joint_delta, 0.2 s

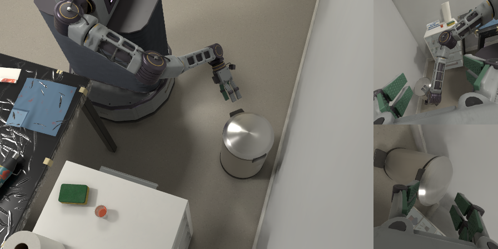R joints 70 11 -115 68 -151 81 35, 681 -131 461, 60 -52 -60, 46 -39 80, 78. L joints 27 34 -4 138 -86 83 -19, 407 77 942, 17 -90 -41, -99 -15 -8, 112. Torso joints 83. Camera 810 -1000 2119, -16 37 -92, 95 32 -4

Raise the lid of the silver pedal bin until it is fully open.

R506504500510503505499500 L510501500498504503506500 T476
